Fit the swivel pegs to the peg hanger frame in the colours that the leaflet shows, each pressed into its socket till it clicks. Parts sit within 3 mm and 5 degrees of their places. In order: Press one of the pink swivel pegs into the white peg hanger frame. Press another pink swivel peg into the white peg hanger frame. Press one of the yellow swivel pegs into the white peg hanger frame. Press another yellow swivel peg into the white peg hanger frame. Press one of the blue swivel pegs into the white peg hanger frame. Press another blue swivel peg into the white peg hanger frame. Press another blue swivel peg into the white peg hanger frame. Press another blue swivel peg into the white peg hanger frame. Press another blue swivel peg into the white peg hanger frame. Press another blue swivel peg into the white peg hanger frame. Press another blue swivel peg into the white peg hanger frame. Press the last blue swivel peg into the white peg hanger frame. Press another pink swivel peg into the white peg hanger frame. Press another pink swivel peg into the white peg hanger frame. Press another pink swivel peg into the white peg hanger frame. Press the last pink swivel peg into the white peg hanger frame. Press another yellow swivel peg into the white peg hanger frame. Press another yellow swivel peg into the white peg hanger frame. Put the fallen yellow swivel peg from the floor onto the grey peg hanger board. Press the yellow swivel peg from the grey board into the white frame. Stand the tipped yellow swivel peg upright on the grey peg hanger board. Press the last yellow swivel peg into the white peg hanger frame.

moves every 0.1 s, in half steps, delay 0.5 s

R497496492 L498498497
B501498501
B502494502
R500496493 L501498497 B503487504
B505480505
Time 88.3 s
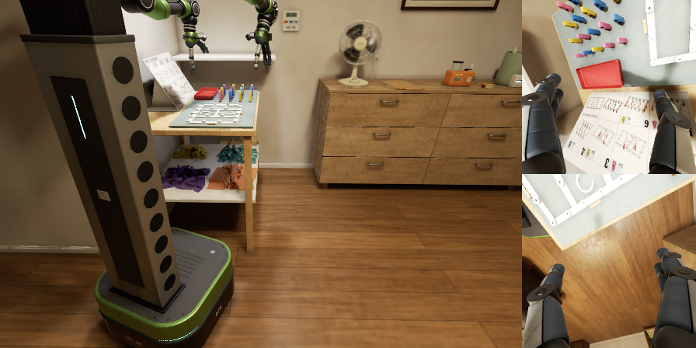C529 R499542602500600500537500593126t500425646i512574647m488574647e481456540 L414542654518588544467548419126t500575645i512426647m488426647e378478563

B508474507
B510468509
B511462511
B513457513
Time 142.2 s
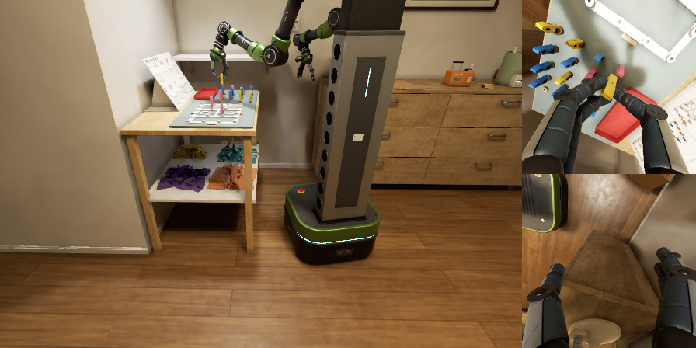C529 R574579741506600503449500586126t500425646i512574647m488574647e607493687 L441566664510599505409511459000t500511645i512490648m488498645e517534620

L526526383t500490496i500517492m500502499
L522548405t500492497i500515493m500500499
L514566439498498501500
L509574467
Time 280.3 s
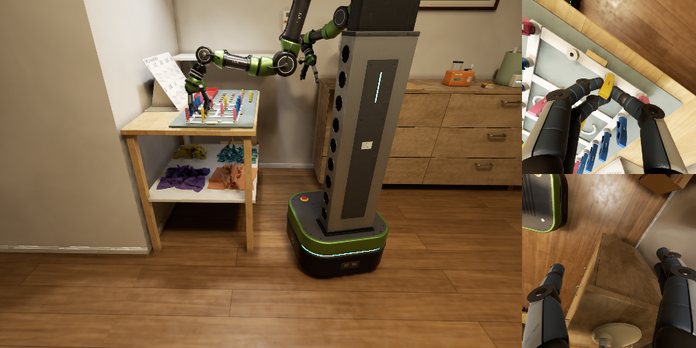C529 R577579719506600503449500586126t500425646i512574647m488574647e609492665 L430588564513599504411513457001t500508645i512484647m488496645e524538575

L533438558t500503500i500503500
L547458589i500503500
L559476610500502500500
L565488623
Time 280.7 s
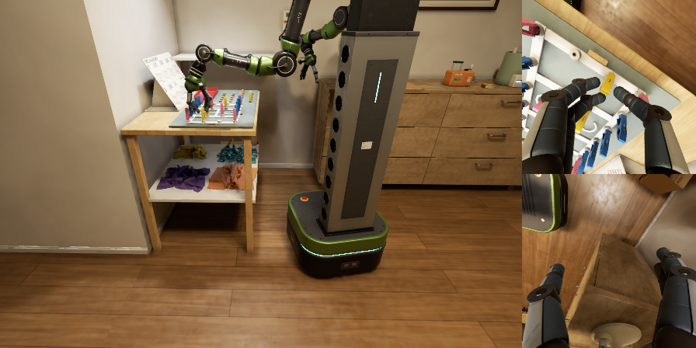C529 R576579719506600503449500586126t500425646i512574647m488574647e609493664 L430584564513599504411513457025t500520645i512475647m488482646e524538575

L569496628500502500500
L570498629501502502500
L570498629
L570498629503502501500
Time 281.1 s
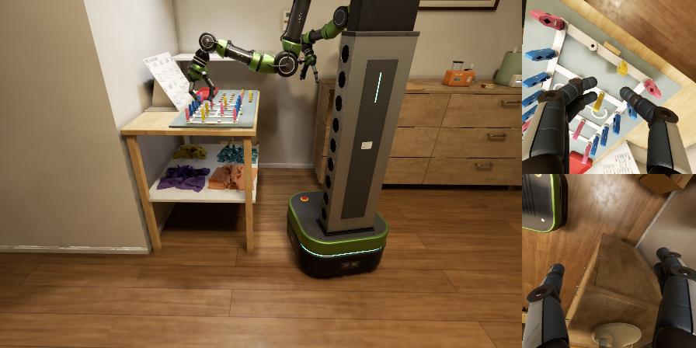C529 R576579719506600503449500586126t500425646i512574647m488574647e609492665 L435574574512599504410512457031t500524645i512476647m488476647e529539577

L570498629503504501500
L570500629
L570498629
L569498628502502499500
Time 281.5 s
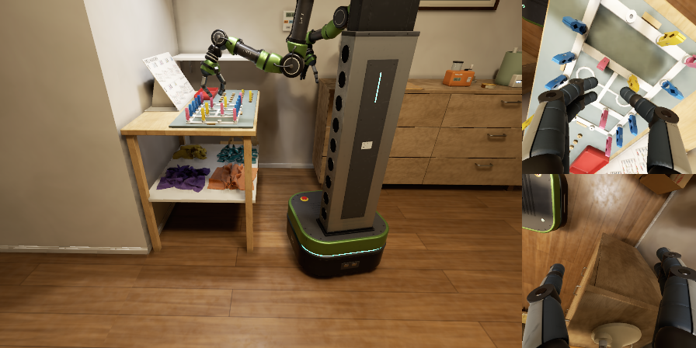C529 R576579719506600503449500586126t500425646i512574647m488574647e609492664 L444574593511599503410511458031t500525645i512476647m488476647e535540579

L570498629503502501500
L570498629
L570498629501504502500
L569500628
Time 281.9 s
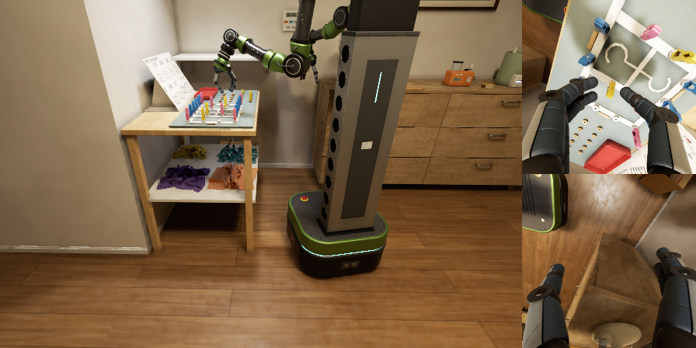C529 R576579719506600503449500586126t500425646i512574647m488574647e609493664 L455574614510599503409511460031t500525645i512476647m488476647e539540580

L567504626
L560516612502502499500
L550534590
L535552561
